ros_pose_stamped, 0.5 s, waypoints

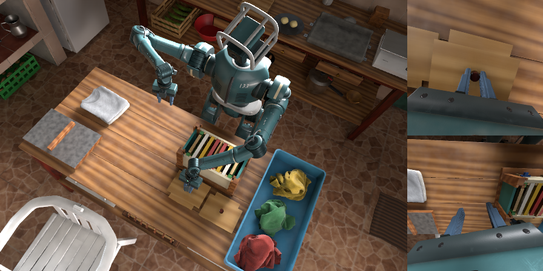R 317 -262 321, 8 2 -100, -25 97 0, 50. L 581 24 60, 26 0 -97, -1 -100 0, 21. Base. Camera 1020 252 1548, -45 -18 -88, -47 88 6
right_pose: {position: {x: 0.3165, y: -0.2623, z: 0.3213}, orientation: {x: -0.128, y: 0.991, z: 0.007, w: 0.041}}
right_gripper: {position: 0.0498}
left_pose: {position: {x: 0.5812, y: 0.0238, z: 0.0596}, orientation: {x: -0.991, y: 0.006, z: -0.130, w: 0.001}}
left_gripper: {position: 0.0210}
base: {forward: 0.0000, left: 0.0000, turn_left: 0.000}

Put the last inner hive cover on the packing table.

right_pose: {position: {x: 0.3163, y: -0.2622, z: 0.3214}, orientation: {x: -0.128, y: 0.991, z: 0.006, w: 0.041}}
left_pose: {position: {x: 0.5806, y: 0.0252, z: 0.0337}, orientation: {x: -0.991, y: 0.006, z: -0.132, w: 0.001}}
left_gripper: {position: 0.0003}
base: {forward: -0.0001, left: -0.0002, turn_left: 0.000}
